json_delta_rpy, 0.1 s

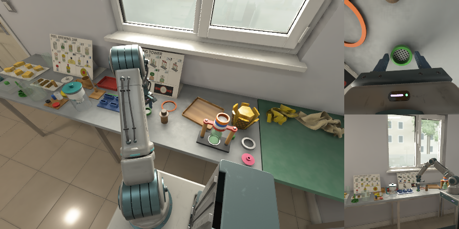R 315 -494 29, 0 0 -100, 27 96 0, 72. Base. Head -72 49. Camera -51 75 734, 21 -63 -75, -95 -32 0

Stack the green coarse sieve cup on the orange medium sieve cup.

{"arm": {"position": {"x": 0.1, "y": 0.1, "z": -0.6}, "rotation": {"roll": 0.1, "pitch": 0.1, "yaw": 0.3}}}
